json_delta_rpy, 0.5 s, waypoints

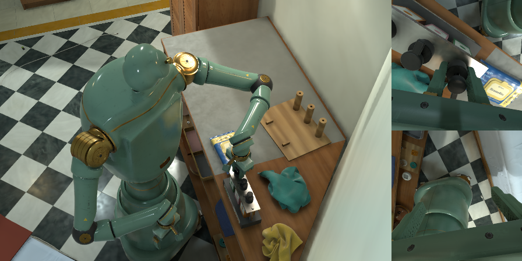R 301 -170 763, 0 0 -100, 0 -100 0, 110. L 404 149 948, 0 0 -100, -97 24 0, 31. Base. Camera 873 -654 2423, -39 46 -79, 77 63 -2

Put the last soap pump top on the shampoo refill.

{"right": {"position": {"x": -0.3, "y": 0.3, "z": 0.1}}, "left": {"position": {"x": 0.1, "y": -1.0, "z": -0.3}, "rotation": {"roll": -0.1, "pitch": 0.3, "yaw": -44.0}, "grip": 0.55}, "base": {"forward": 0.0, "left": -0.1, "turn_left": 0.0}}
